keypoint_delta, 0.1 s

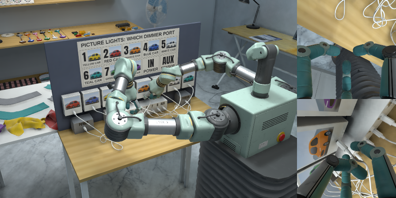R 0 791 1529, -45 77 46, 23 60 -77, 27, tips 0 28 102, 16 8 148, -17 8 147. L -94 693 1178, -1 99 17, -2 -17 99, 28, tips 0 22 133, 19 -11 132, -19 -11 132. Base. Camera 924, 0 47 88, 100 0 0

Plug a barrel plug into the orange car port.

R500500500501502496499497503t500500499i498500500m503499500 L500500500500499505500501496t500500500i501500500m500500500 B500500500
